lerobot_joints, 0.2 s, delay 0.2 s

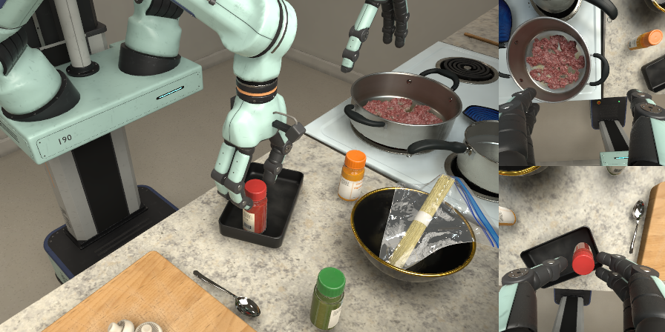R joints -32 53 -27 68 -21 80 80, 694 -67 106, 1 0 -100, 0 -100 0, 50, tips 0 -37 176, 15 35 178, -15 36 178. L joints -8 32 -14 69 -41 94 60, 658 330 218, 0 0 -100, 0 -100 0, 152, tips 0 92 177, 15 -91 178, -15 -91 178. Torso joints 530. Camera 1070 -474 597, -54 56 -63, 72 69 1
{"right_j1.pos": -32.0, "right_j2.pos": 52.8, "right_j3.pos": -27.3, "right_j4.pos": 67.5, "right_j5.pos": -21.0, "right_j6.pos": 80.0, "right_j7.pos": 80.1, "right_grip.pos": 33, "right_thumb_x.pos": 0.0, "right_thumb_y.pos": -36.7, "right_thumb_z.pos": 176.4, "right_index_x.pos": 15.2, "right_index_y.pos": 35.1, "right_index_z.pos": 177.6, "right_middle_x.pos": -15.2, "right_middle_y.pos": 36.2, "right_middle_z.pos": 178.1, "left_j1.pos": -7.6, "left_j2.pos": 32.2, "left_j3.pos": -13.8, "left_j4.pos": 69.1, "left_j5.pos": -41.1, "left_j6.pos": 93.6, "left_j7.pos": 60.4, "left_grip.pos": 100, "left_thumb_x.pos": 0.0, "left_thumb_y.pos": 92.1, "left_thumb_z.pos": 176.5, "left_index_x.pos": 15.2, "left_index_y.pos": -90.6, "left_index_z.pos": 178.0, "left_middle_x.pos": -15.2, "left_middle_y.pos": -90.6, "left_middle_z.pos": 178.0, "t1.pos": 529.9}

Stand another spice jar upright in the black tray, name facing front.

{"right_j1.pos": -32.1, "right_j2.pos": 51.9, "right_j3.pos": -27.9, "right_j4.pos": 62.8, "right_j5.pos": -22.7, "right_j6.pos": 84.6, "right_j7.pos": 78.0, "right_grip.pos": 49, "right_thumb_x.pos": 0.0, "right_thumb_y.pos": -50.8, "right_thumb_z.pos": 176.4, "right_index_x.pos": 15.2, "right_index_y.pos": 49.1, "right_index_z.pos": 177.6, "right_middle_x.pos": -15.2, "right_middle_y.pos": 49.5, "right_middle_z.pos": 178.1, "left_j1.pos": -7.6, "left_j2.pos": 32.2, "left_j3.pos": -13.8, "left_j4.pos": 69.1, "left_j5.pos": -41.0, "left_j6.pos": 93.6, "left_j7.pos": 60.4, "left_grip.pos": 100, "left_thumb_x.pos": 0.0, "left_thumb_y.pos": 92.1, "left_thumb_z.pos": 176.5, "left_index_x.pos": 15.2, "left_index_y.pos": -90.6, "left_index_z.pos": 178.0, "left_middle_x.pos": -15.2, "left_middle_y.pos": -90.6, "left_middle_z.pos": 178.0, "t1.pos": 530.0}
